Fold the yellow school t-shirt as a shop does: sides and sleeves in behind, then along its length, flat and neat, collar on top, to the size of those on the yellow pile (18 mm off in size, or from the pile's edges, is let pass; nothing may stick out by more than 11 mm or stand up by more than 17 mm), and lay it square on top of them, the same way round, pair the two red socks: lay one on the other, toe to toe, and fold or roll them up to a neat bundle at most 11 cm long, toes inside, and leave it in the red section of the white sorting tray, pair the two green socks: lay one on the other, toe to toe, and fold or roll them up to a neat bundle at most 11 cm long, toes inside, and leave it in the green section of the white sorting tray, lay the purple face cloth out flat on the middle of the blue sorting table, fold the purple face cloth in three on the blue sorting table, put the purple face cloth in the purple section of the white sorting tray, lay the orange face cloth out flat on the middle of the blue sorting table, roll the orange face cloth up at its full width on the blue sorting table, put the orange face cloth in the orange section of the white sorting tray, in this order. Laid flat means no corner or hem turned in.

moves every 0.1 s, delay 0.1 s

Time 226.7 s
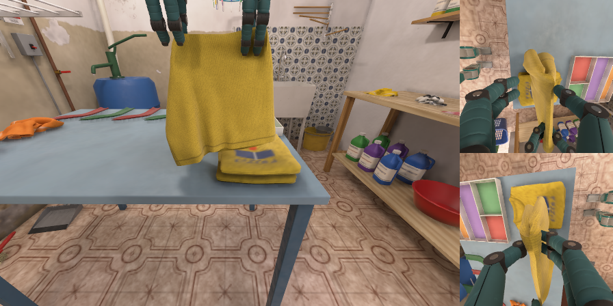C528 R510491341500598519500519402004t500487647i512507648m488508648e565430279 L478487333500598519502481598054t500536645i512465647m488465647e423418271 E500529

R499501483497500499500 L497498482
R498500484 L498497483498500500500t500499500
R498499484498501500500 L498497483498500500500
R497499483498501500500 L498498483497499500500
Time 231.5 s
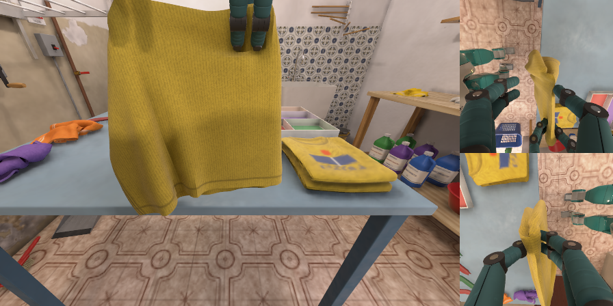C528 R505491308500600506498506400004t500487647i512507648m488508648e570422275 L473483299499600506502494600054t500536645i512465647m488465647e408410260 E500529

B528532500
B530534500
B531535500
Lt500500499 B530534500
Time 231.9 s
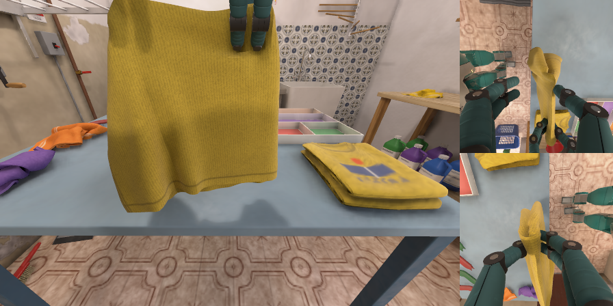C528 R505491308500600506498506400004t500487647i512507648m488508648e570421275 L473483299500600506502494600054t500536645i512465647m488465647e408410260 E500529

B528532500
B526529501
Lt500500501 B521524501
B516518500
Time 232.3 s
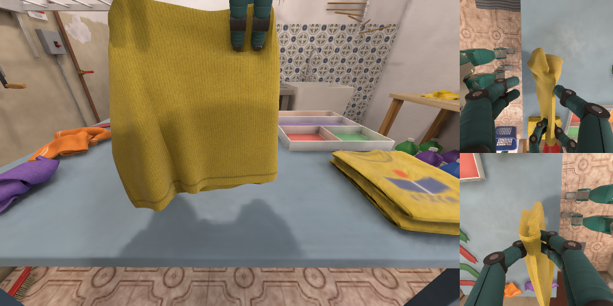C528 R505491308501600506498506400004t500487647i512507648m488508648e571421274 L473483299500600505502495600054t500537645i512465647m488465647e409410259 E500529

B511512500
Lt500499500
hold
Lt500498500
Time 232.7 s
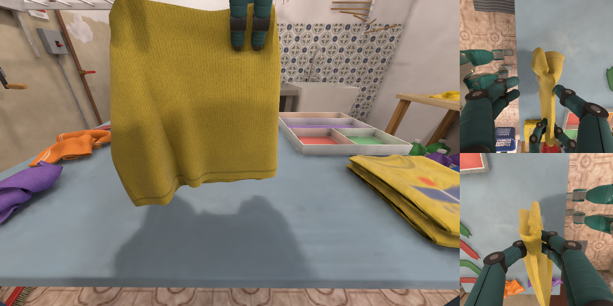C529 R505491308501600506498506400004t500487647i512507648m488508648e572421273 L473483299500600505502495600055t500537646i512465647m488465647e410410258 E500529

hold
hold
Lt500499499
hold
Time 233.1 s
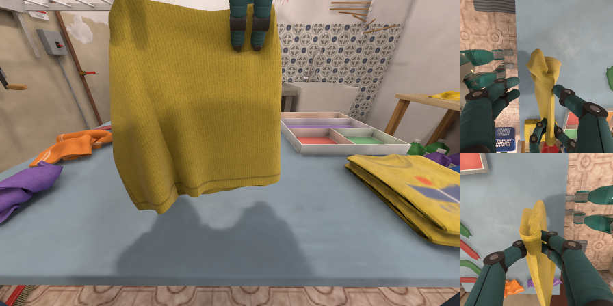C528 R505491308501600506498506400004t500487647i512507648m488508648e572421273 L473483299500600505502495600054t500536646i512465647m488465647e410410259 E500529

hold
hold
L500500500
hold
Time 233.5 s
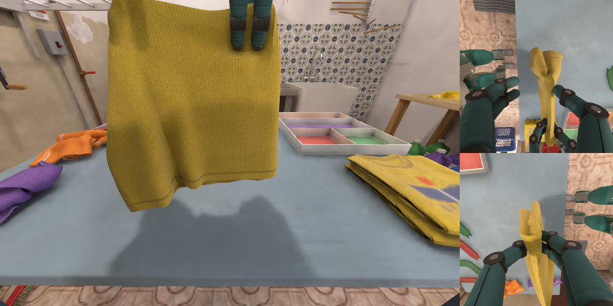C528 R505491308501600506498506400004t500487647i512507648m488508648e572421273 L473483299500600506502494600054t500536645i512465647m488465647e410410259 E500529

hold
hold
hold
hold
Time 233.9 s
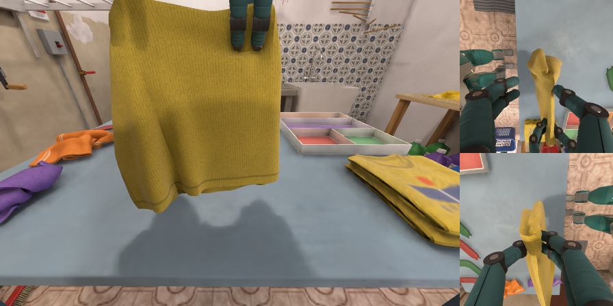C528 R505491308501600506498506400004t500487647i512507648m488508648e572421273 L473483299500600506502494600054t500536645i512465647m488465647e410410259 E500529

hold
hold
hold
Lt500500501
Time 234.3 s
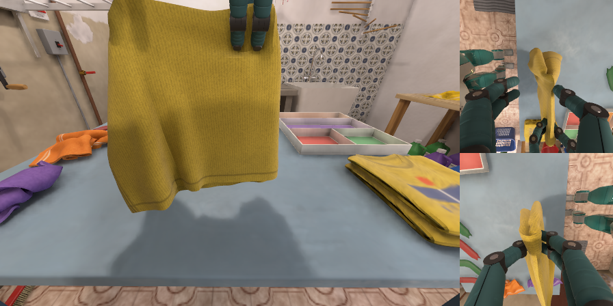C528 R505491308501600506498506400004t500487647i512507648m488508648e572421273 L473483299500600506502495600054t500536645i512465647m488465647e410410259 E500529

hold
hold
hold
hold
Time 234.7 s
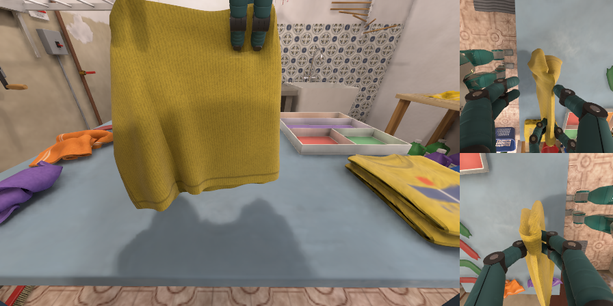C528 R505491308501600506498506400004t500487647i512507648m488508648e572421273 L473483299500600506502495600054t500536646i512465647m488465647e410410259 E500529

Lt500500499
hold
Lt500499499
hold
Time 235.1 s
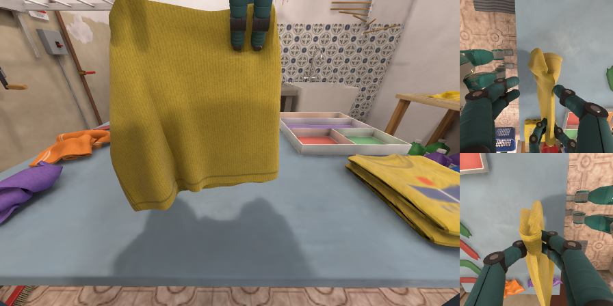C528 R505491308501600506498506400004t500487647i512507648m488508648e572421273 L473483299500600506502494600055t500537646i512465647m488465647e410410259 E500529

hold
hold
hold
hold
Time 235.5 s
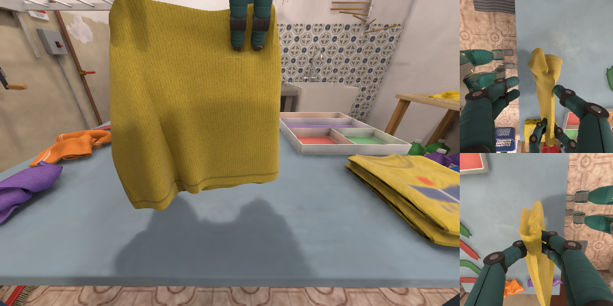C528 R505491308501600506498506400004t500487647i512507648m488508648e572421273 L473483299500600506502494600054t500536645i512465647m488465647e410410259 E500529

hold
hold
hold
hold
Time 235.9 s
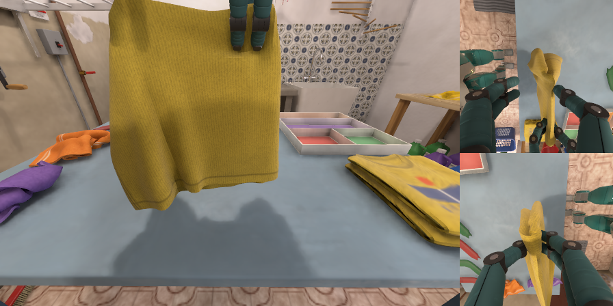C528 R505491308501600506498506400004t500487647i512507648m488508648e572421273 L473483299500600506502494600054t500536645i512465647m488465647e410410259 E500529

hold
hold
Lt500499500
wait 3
B496500500
B484500500
B472500500
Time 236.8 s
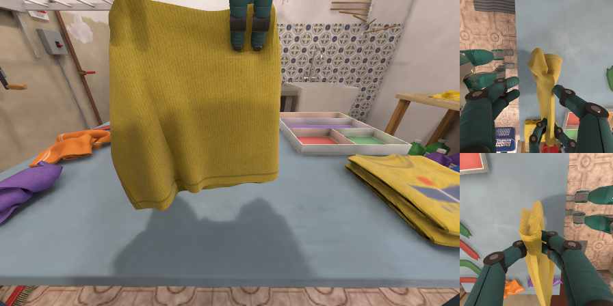C529 R505491308501600505498506400004t500487647i512507648m488508648e572421271 L473483299500600505502495600054t500536645i512465647m488465647e410410257 E500529

B467500500
B475500500
hold
hold
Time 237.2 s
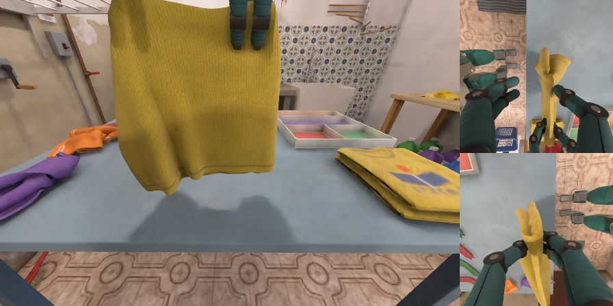C528 R505490308500600507498507400004t500487646i512507648m488508648e572422275 L473482298500600507502493600054t500536645i512465647m488465647e410411260 E500529

hold
hold
hold
hold
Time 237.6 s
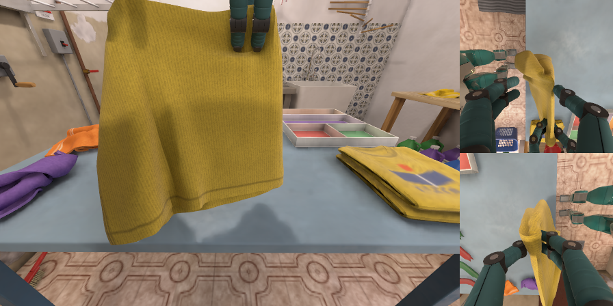C528 R505491308501600506498506400004t500487646i512507648m488508648e572421273 L473483299500600505502495600054t500536645i512465647m488465647e410410258 E500529

hold
hold
hold
hold
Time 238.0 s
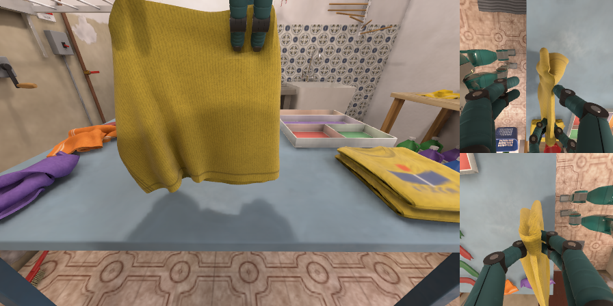C528 R505491308501600506498506400004t500487646i512507648m488508648e572421273 L473483299500600505502495600054t500536645i512465647m488465647e410410258 E500529

R500500499 L500500499
hold
R500501499 L500501499t500500501
R499500494499500500500 L500500493499500500500
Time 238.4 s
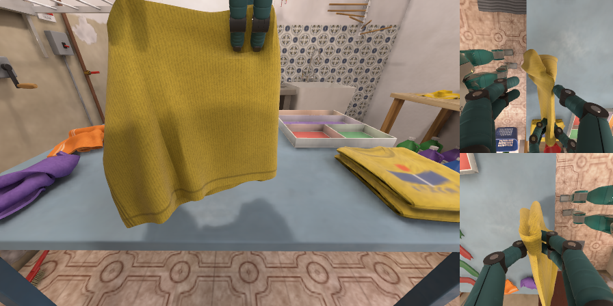C528 R505491308501600506498506400004t500487646i512507648m488508648e572422273 L473483299500600505502495600054t500536645i512465647m488465647e410410259 E500529

R498500487498500500500 L500499486
R498502480498500500500 L499500480498500500500t500499500
R499503476497500500500 L499502476497500500500
R501504476497499500500 L499503476497500500500t500499499
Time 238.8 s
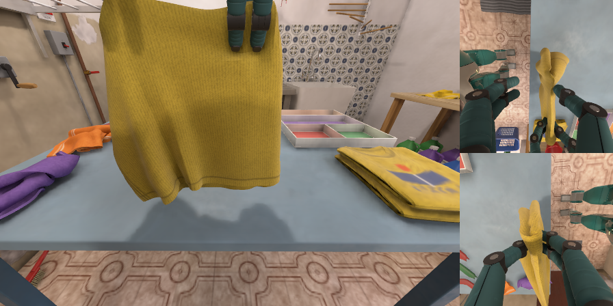C528 R504492301500600503498503400004t500487646i512507648m488508648e573420273 L473483292500600503502497600054t500536646i512465647m488465647e408410257 E500529

R501507477497500501500 L500504477498500500500
R500511476 L500508476
R499515479499500500500 L500513478
R500518488 L500518487
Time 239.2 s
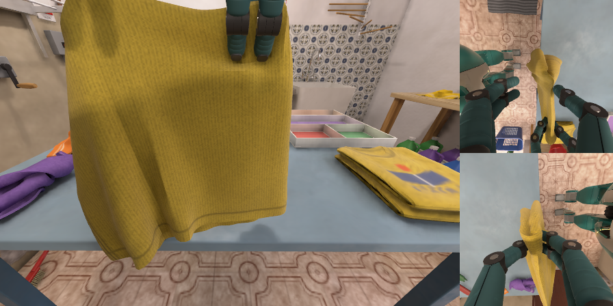C528 R504495292500600500498500400004t500487646i512507648m488508648e575420272 L473486283500600501502499600054t500536646i512465647m488465647e406409255 E500529

R501521498 L500522497e503502505
R501524506 L500523506
R500525510e495511507 L500523511
R500522512 L500522513
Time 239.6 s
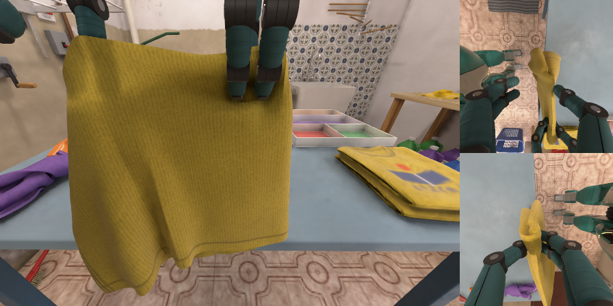C528 R504505291500600500499500400004t500487646i512507648m488508648e573424275 L473495281500600501502499600054t500536646i512465647m488465647e408411258 E500529

R500519512 L500521514500500499500
R501521513 L501520516
R501517515 L501516518
R501514513 L501514518
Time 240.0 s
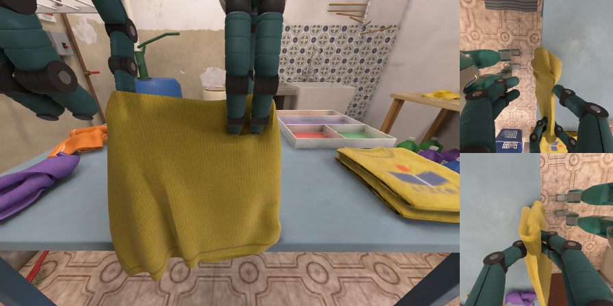C528 R504514296500600500499500400004t500487646i512507648m488508648e572430278 L473505288500600500502500600054t500536646i512465647m488465647e410416264 E500529

R500512511 L500512515
R500508509 L500508511
R500506507 L500505508
hold
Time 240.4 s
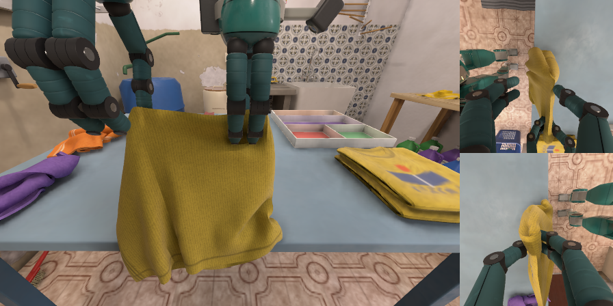C528 R504518301500600500499500400004t500487646i512507648m488508648e571433279 L473509294500600500502500600054t500536646i512465647m488465647e412419267 E500529

Lt500500499
hold
hold
hold
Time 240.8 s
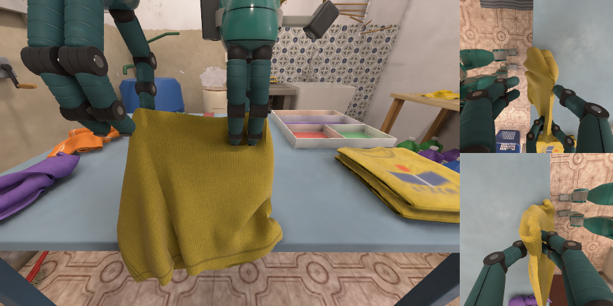C528 R504519301500600500499500400004t500487646i512507648m488508648e571433280 L474510294500600500502500600054t500536645i512465647m488465647e412419267 E500529

hold
Lt500500501
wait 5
R500503504 L499502504t500499500
R500506508 L499505508
R500510511 L498510512
